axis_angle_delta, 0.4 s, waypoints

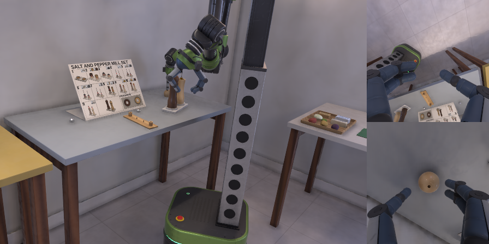R 405 -444 68, 0 0 -100, -34 94 0, 68, tips 0 -43 145, 12 42 147, -12 42 147. L 119 553 313, 0 0 -100, 87 50 0, 42, tips 0 30 129, 12 -29 131, -12 -29 131. Base. Camera -55 1635 605, 15 -93 -35, -98 -19 9

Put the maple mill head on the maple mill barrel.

right position: -0.1 0.2 -4.2; rotation: 0.02 -0.56 -0.83 0.6; gripper: 7.1; thumb: 0.0 -0.2 0.0; index: 0.0 0.2 0.0; middle: 0.0 0.2 0.0
left position: 0.0 0.0 0.0; gripper: 4.2; thumb: 0.0 0.0 0.0; index: 0.0 0.0 0.0; middle: 0.0 0.0 0.0
base: 0.0 0.0 0.0
